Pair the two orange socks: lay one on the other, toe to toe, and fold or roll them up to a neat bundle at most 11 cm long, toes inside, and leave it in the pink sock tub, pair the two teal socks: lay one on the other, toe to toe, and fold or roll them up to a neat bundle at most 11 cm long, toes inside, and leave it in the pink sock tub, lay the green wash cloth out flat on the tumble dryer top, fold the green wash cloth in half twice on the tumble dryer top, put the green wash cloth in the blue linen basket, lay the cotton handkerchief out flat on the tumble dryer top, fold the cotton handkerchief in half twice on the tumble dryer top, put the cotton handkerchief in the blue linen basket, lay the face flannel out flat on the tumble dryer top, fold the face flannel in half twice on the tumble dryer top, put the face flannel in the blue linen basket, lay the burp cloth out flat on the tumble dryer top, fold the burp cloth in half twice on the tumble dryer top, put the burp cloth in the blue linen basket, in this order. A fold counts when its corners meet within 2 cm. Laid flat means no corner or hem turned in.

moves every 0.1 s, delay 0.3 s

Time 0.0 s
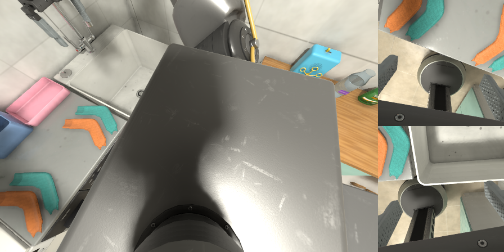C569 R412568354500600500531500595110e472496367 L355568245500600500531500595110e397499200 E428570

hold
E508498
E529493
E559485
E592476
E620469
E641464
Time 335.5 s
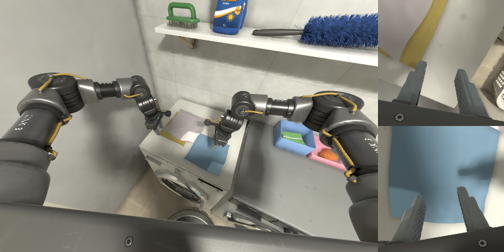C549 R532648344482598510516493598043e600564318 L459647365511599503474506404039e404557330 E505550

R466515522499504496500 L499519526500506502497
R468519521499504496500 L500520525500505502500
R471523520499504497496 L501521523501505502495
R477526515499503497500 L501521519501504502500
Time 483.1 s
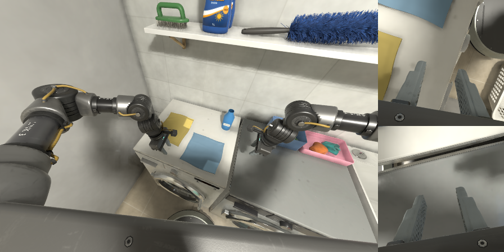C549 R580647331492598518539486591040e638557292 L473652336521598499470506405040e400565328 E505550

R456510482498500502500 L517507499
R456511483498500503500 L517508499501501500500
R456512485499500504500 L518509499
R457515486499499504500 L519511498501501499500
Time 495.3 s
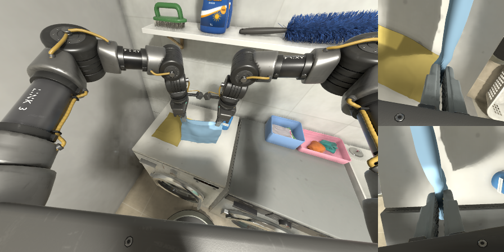C550 R536617352491599509517493598008e593531320 L496617359512599505483507402005e432531333 E505550

L503499500 B500500429
R501500499 L501499500500501500500 B500500427
R500500499500500500497 B500500427
B500500430
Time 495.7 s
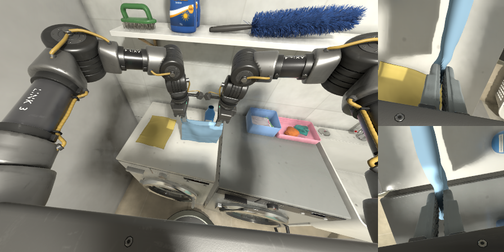C550 R536617352491599509517493598008e591531321 L496617359512599505483507402005e429532332 E505550

B500500439
R499499500 B500500447
B500500460
B500500473
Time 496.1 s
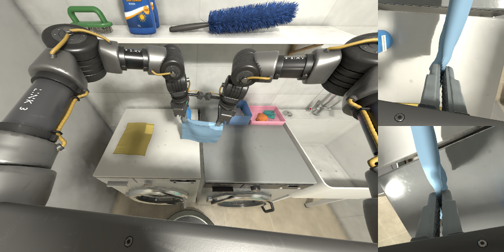C549 R536617352491599509517493598005e592531321 L496617359512599505483507402005e430532332 E505550

R497500500500500500507 L497500499 B500500488
R497500500 L496500500
hold
hold
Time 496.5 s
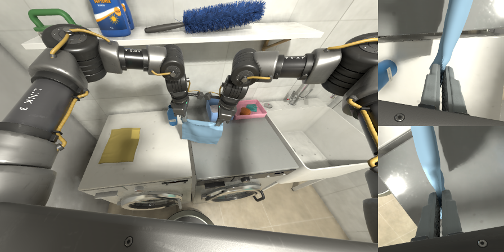C549 R536617352491599509517493598005e593531319 L496617359512599505483507402005e432532334 E505550

hold
hold
hold
hold
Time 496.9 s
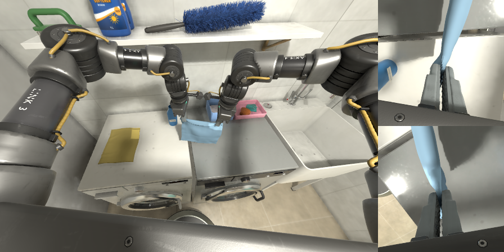C550 R536617352491599509517493598005e595532319 L495617359512599505483507402005e433532334 E505550

hold
hold
hold
hold
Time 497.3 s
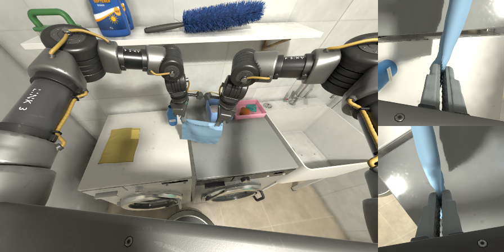C549 R536617352491599509517493598005e594532319 L495617359512599505483507402005e432532334 E505550

hold
hold
hold
hold
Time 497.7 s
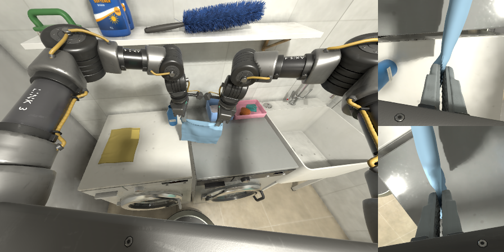C549 R536617352491599509517493598005e594532319 L495617359512599505483507402005e432532334 E505550

hold
hold
hold
hold
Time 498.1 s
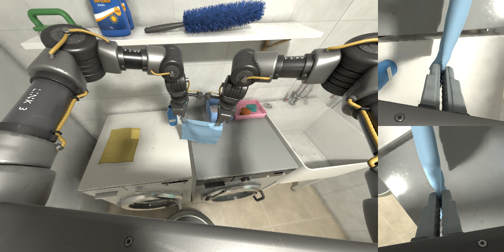C549 R536617352491599509517493598005e594532319 L495617359512599505483507402005e432532334 E505550

hold
R501500502 L501500501
R503500506500499500500 L503500503500499500500
R507500511500497500500 L506500506500497500500
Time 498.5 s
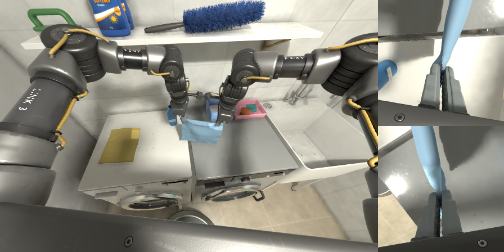C549 R536617352491599509517493598005e594532319 L495617359512599505483507402005e432532334 E505550

R510500516501496500500 L509500509501495500500
R513500520501495500500 L512500512501495500500
R515500523501494500500 L514500514501494500500
R515499525501493500500 L514500514501493500500
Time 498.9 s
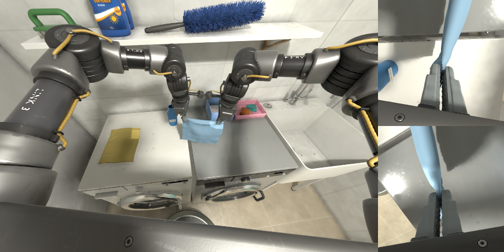C549 R538617355490599508514493599005e594532319 L497617361512599505485507401005e434532334 E505550

R515500524501493500500 L514500514501493500500
R515500524501493499500 L514499514501493500500
R515500523501492499500 L515499514501492500500
R516501522501494500500 L516501515502493500500
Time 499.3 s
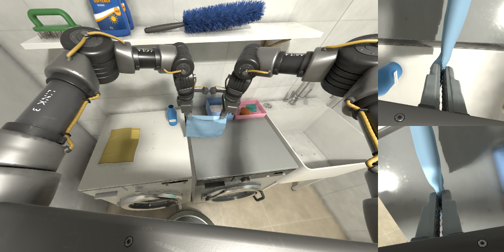C549 R544617365489599508505492600005e594532319 L503617366511599507495508400005e441533334 E505550

R518504522502496500500 L518504515502495500500
R518507521503496500500 L518507515503497500500
R517510520503496500500 L518510514503497500500
R516515518503496500500 L516515512503496500500
